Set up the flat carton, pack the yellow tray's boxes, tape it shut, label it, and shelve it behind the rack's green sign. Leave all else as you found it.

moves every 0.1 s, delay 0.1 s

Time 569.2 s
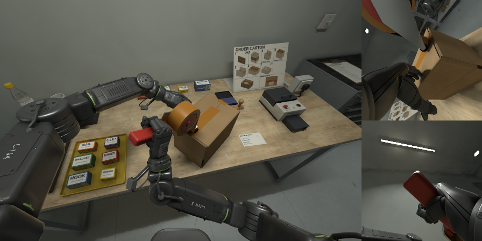C548 R477570316444472578558420512000t516542592i518530568m504526568r493520566l486527579e557623262 L501613369536585538412517545072t513503604i518418605m503418605r489418603l477418589e424564307 E500549

R496500498492496496500
R496500496495497497500
R495501494
R493501492
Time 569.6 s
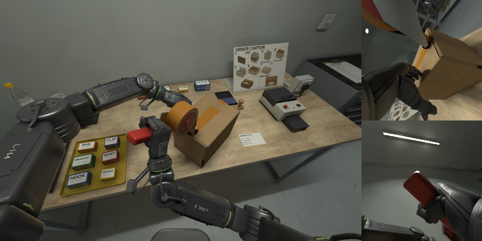C548 R475570315440479578554418520000t516542592i518530568m504526568r494520566l486527579e557624260 L502613369536585538412517545072t513503604i518418605m503418605r489418603l477418589e424564307 E500549

R491501490
R491501490499500501500
R491501490
R492501490
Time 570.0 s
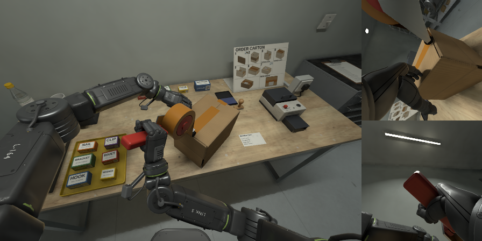C548 R472571312440480578554418520000t516542592i518530568m504526568r494520566l486527579e555625258 L502613369536585538412517545072t513503604i518418605m503418605r489418603l477418589e424564307 E500549

R492502491
R495503494500500500500
R498504497l504498497
R502507501501500498500
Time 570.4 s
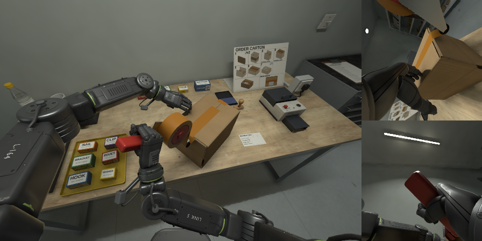C548 R470572310441479578555419520000t517543592i518530568m504526568r494519565l486524576e553625257 L502613369536585538412517545073t513503604i518418605m503418605r489418603l477418589e424564307 E500549

R504509503l504499497
R504509503 Li505512502
R503507502501500498500
R501504501
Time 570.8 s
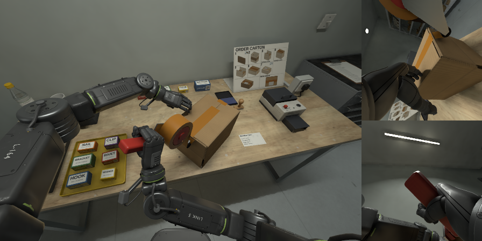C548 R471575311441479578554419520000t517543592i518530568m504526568r494519565l486524576e555625257 L501613369536585538412517545073t513503604i518418605m503418605r489418603l477418589e424564306 E500549

R500501500501500498500 Li505513501
R500500500501500498500
hold
R501499500501500498500
hold
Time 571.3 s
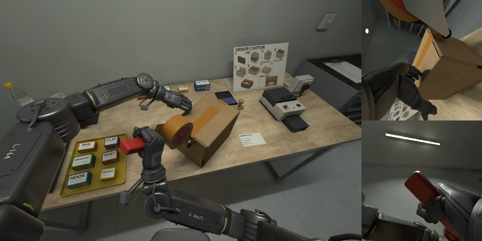C548 R471575311440479578554418519000t517543592i518530568m504526568r494519565l486524576e555625258 L502613369536585538412517545072t513503604i518418605m503418605r489418603l477418589e424564307 E500549

R500499499501500497500
R498499497502499496500
R496498495503499495500
R495498493505498494500 Li505513502
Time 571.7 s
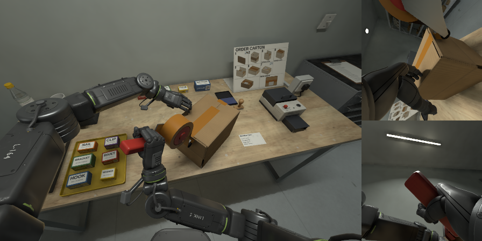C548 R471575310440480577552417519000t517543592i518530568m504526568r494519565l486524576e556625258 L502613369536585538412517545072t513503604i518418605m503418605r489418603l477418589e424564307 E500549

R494499493505498493500
R493500493506497492500
R493501494506497492500
R494503495506497492500
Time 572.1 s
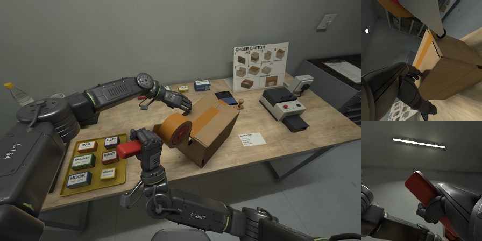C548 R469575308437479575546413515000t517543592i518530568m504526568r494519565l486524576e557624260 L502613369536585538412517545072t513503604i518418605m503418605r489418603l477418589e424564307 E500549

R497504497505498493500
R500504500505499494500
R503504502
R504503503
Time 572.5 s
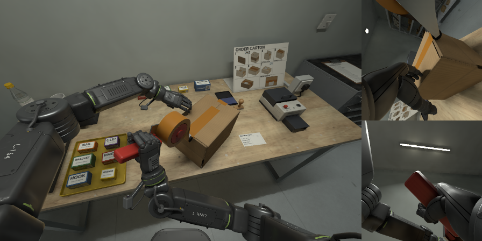C548 R468577307434480572541409511000t517543592i518530568m504526568r494519565l486524576e560623262 L502613369536585538412517545072t513503604i518418605m503418605r489418603l477418589e424564307 E500549

R504502503
Rl504498496
R502500502l505498495
Rl505497494 Li505513501
